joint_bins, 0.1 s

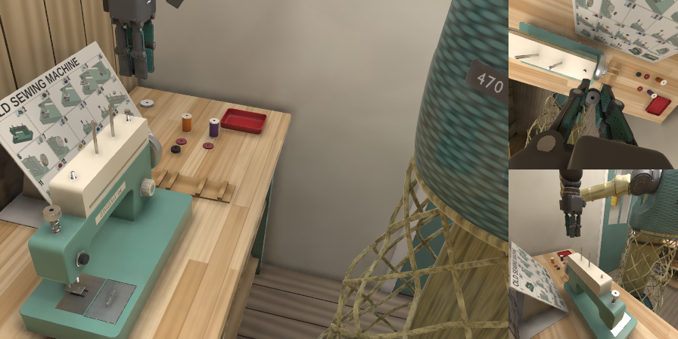R joints 140 107 41 131 80 98 -113, 446 -526 354, 1 0 -100, -61 -79 -1, 22. Torso joints 847. Base. Camera 634 266 694, -41 -70 -58, -89 45 9

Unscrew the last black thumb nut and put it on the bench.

126 137 135 128 125 134 134 28 128 128 128 128
